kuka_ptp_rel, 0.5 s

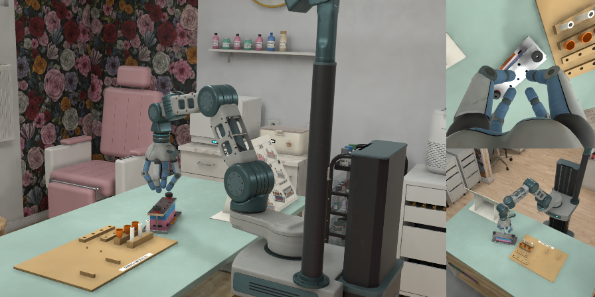R joints 13 4 25 86 0 69 -37, 630 -159 996, 1 0 -100, 94 35 0, 35, tips 0 -27 157, 27 0 158, 0 27 158, -27 0 158. Torso joints 593. Base. Camera -502 1385 1522, 49 -85 -20, -86 -50 3

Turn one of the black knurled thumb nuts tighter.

PTP_REL {A1 4.23, A2 -11.31, A3 -3.65, A4 9.74, A5 -0.14, A6 -5.92, A7 -48.60}
GRIP(35.0)
